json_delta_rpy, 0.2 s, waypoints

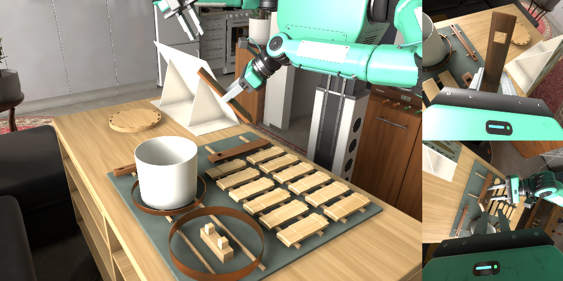R 545 -122 376, -25 43 -87, -41 76 50, 24. L 494 -43 203, 37 -63 -68, -79 -60 12, 40. Base. Camera 1166 651 541, -59 -67 -45, -75 66 0

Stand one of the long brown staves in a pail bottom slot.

{"right": {"position": {"x": -2.1, "y": 12.3, "z": -14.0}, "rotation": {"roll": 1.4, "pitch": 0.1, "yaw": 1.5}}, "left": {"position": {"x": 5.6, "y": 3.5, "z": 25.8}, "rotation": {"roll": -4.3, "pitch": -9.3, "yaw": -4.7}, "grip": 0.01}}
